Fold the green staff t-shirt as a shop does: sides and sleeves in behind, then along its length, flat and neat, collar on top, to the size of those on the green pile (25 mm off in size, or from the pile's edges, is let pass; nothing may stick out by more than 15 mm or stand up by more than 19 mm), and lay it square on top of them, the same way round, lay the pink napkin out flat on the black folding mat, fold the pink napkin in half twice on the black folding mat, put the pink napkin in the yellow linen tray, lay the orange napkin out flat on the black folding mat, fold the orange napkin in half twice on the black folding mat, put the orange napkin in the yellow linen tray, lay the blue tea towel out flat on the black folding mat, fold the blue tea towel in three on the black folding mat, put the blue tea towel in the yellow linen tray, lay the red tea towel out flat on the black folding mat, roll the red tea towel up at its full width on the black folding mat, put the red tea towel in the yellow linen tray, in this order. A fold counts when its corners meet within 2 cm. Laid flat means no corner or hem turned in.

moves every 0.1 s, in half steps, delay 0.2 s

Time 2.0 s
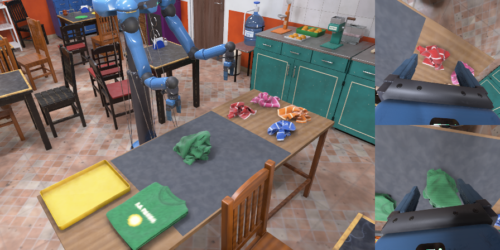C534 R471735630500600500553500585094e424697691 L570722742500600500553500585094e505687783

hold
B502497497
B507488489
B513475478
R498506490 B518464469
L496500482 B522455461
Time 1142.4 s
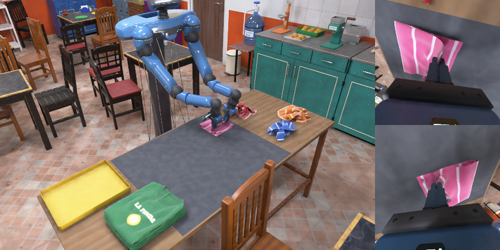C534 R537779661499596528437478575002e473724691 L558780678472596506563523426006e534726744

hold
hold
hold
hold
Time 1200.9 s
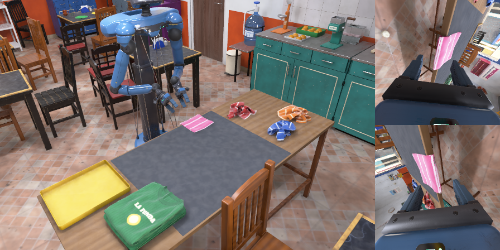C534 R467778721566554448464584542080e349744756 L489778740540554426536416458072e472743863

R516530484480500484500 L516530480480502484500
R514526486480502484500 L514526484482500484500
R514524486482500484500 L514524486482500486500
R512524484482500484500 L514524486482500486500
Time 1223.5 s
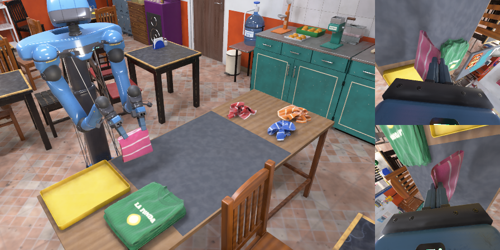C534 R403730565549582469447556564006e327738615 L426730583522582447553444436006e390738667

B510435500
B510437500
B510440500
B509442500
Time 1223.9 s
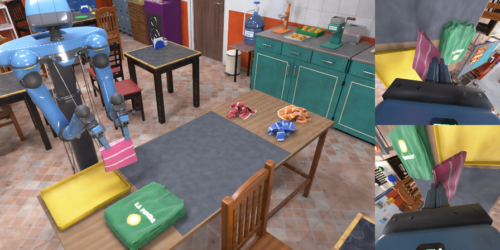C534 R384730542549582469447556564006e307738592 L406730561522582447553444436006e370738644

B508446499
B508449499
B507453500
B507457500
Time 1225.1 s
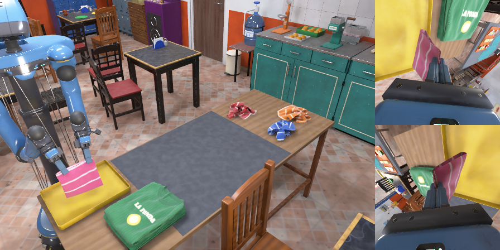C534 R345730499549582469447556564006e269738549 L368730517522582447553444436006e332738600

hold
hold
hold
hold
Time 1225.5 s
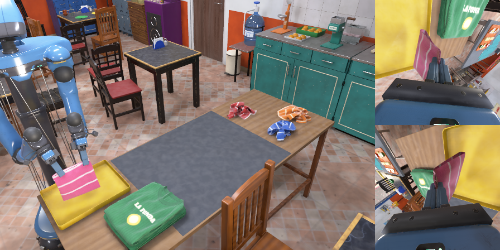C534 R343730496549582469447556564006e267738546 L365730514522582447553444436006e329738598

hold
hold
hold
hold
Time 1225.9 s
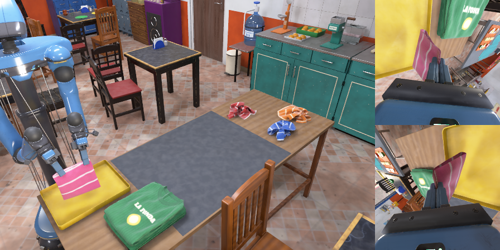C534 R343730496549582469447556564006e267738546 L366730515522582447553444436006e329738598

hold
hold
hold
hold
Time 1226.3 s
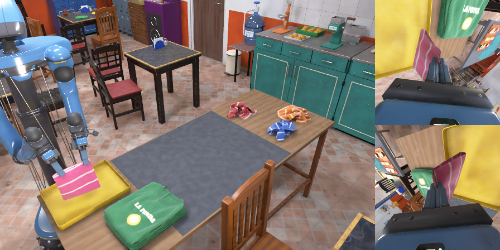C534 R343730496549582469447556564006e267738546 L366730515522582447553444436006e329738598

hold
hold
hold
hold
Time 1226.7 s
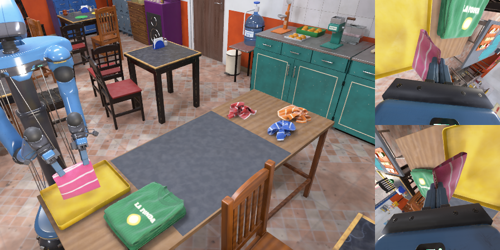C534 R343730496549582469447556564006e267738546 L366730515522582447553444436006e329738598

hold
hold
hold
hold
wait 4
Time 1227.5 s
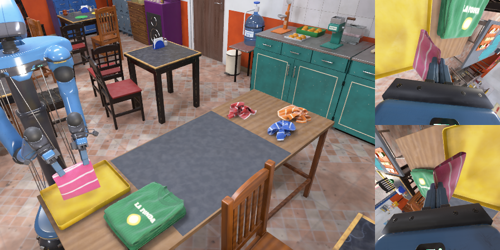C534 R343730496549582469447556564006e267738546 L366730515522582447553444436006e329738598

hold
hold
hold
hold
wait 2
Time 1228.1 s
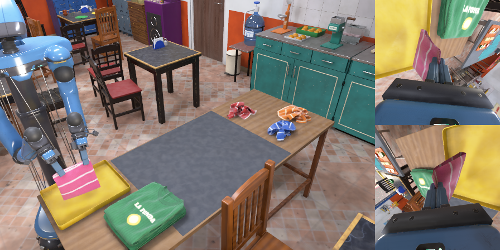C534 R343730496549582469447556564006e267738546 L366730515522582447553444436006e329738598

hold
hold
hold
hold
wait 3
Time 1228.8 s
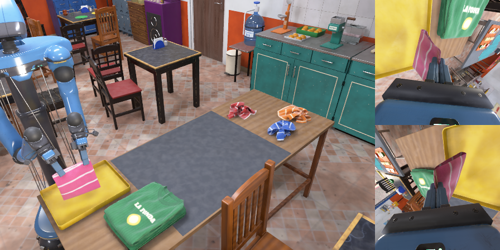C534 R343730496549582469447556564006e267738546 L366730515522582447553444436006e329738598

hold
hold
hold
hold
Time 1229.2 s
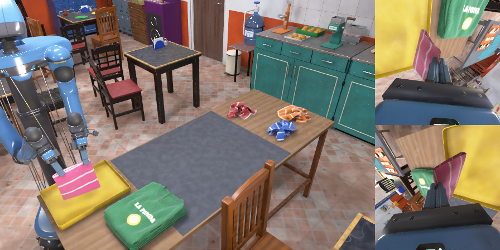C534 R343730496549582469447556564006e267738546 L366730515522582447553444436006e329738598

hold
hold
hold
hold
hold
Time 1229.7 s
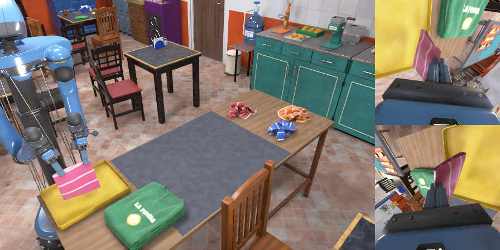C534 R343730496549582469447556564006e267738546 L366730515522582447553444436006e329738598

hold
hold
hold
hold
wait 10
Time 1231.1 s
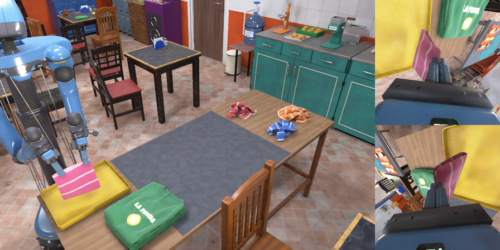C534 R343730496549582469447556564006e267738546 L366730515522582447553444436006e329738598

hold
hold
hold
hold
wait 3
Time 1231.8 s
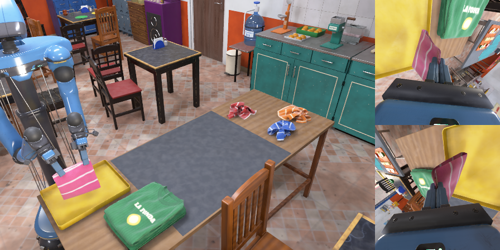C534 R343730496549582469447556564006e267738546 L366730515522582447553444436006e329738598

hold
hold
hold
hold
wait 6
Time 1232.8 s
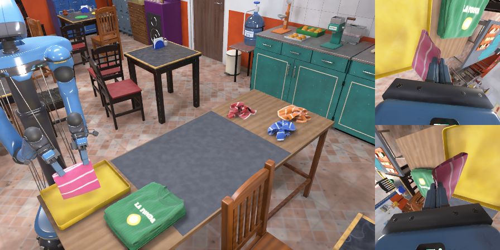C534 R343730496549582469447556564006e267738546 L366730515522582447553444436006e329738598

hold
hold
hold
hold
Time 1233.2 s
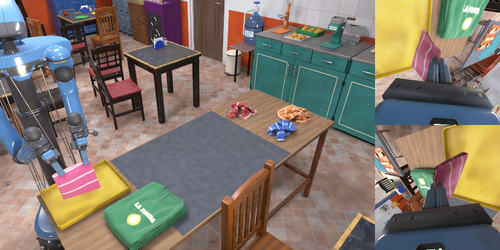C534 R343730496549582469447556564006e267738546 L366730515522582447553444436006e329738598

hold
hold
hold
hold
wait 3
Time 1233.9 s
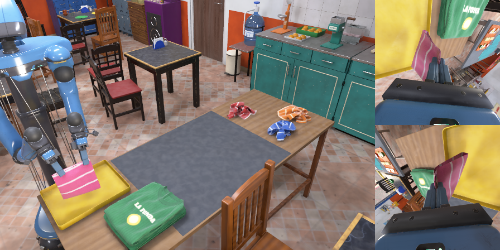C534 R343730496549582469447556564006e267738546 L366730515522582447553444436006e329738598

hold
hold
hold
hold
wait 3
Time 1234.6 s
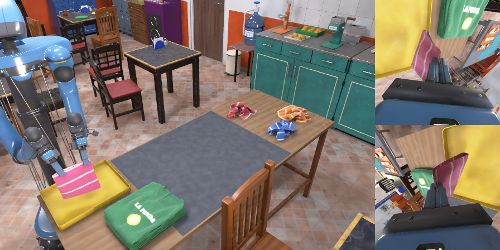C534 R343730496549582469447556564006e267738546 L366730515522582447553444436006e329738598

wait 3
R500502494500496500500 L498502494500496500500
R500506484502492502500 L496504488502492502500
R500510472502490502500 L494508478502490502500
R503514462502488502500 L492510470502488502500
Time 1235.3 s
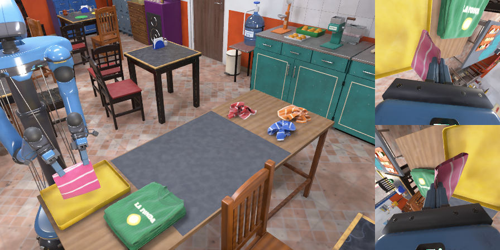C534 R343730496549582470446556563006e267738546 L366731514523582447554444437006e329738598

R501518456502488502500 L491514464502488502500
R501518452500490500500 L493516462500490502500
R501520454500490500500 L493518464500490502500
R503524458502490502500 L491522466502490500500
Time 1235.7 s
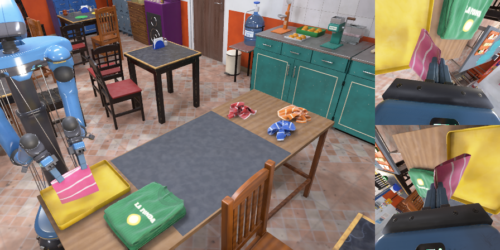C534 R343733488550583475440554559006e267736541 L364733508526583451560446440006e328736594

R505530462502492502500 L491530468502490502500
R505536464502492502500 L492538472502490504500
R502542472502490504500 L496544478502492504500
R498546482502492504500 L496548484502492502500
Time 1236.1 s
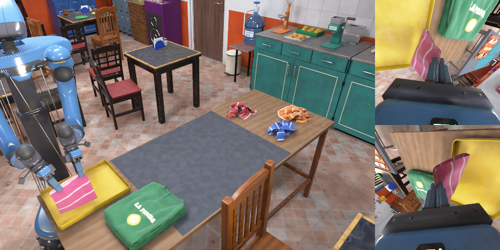C534 R344739478551584480435552555006e266734536 L362739500528584454565448445006e326734590

R494546494 L494548496
R490544506 L492544508
R484540516500502500500 L490540516500502500500
R480538524500504500500 L484540520500506500500
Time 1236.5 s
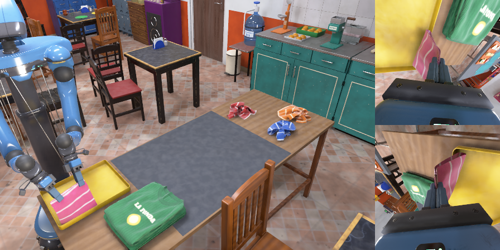C534 R344749474550585484431550552006e264734534 L361749496529585457569450447006e324735591

R478536528500506500500 L482536522498508500500
R476534530500508500500 L484534524498508500500
R476532530500508500500 L482532524500506500500
R478530528500508500500 L482530524500506500500
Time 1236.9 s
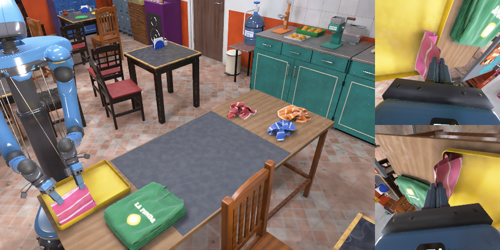C534 R340758478549585483433550554006e259740540 L358758500528585455567450445006e322740597

R476530528500508500500 L480528524500508500500
R476530528500508500500 L482526524500508500500
R476530528500506500500 L482528524500508502500
R476530528500506500500 L480530524500508500500
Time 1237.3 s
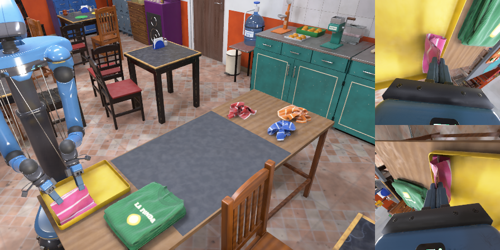C534 R335765485548585480436550559006e253745548 L354765506525585454564449442006e320744605

R474530530500508500500 L480530524500508500500
R473530532500508500500 L480530524500508500500
R473530532500508500500 L480530526500506500500
R473528532498508498500 L478532528500506498500
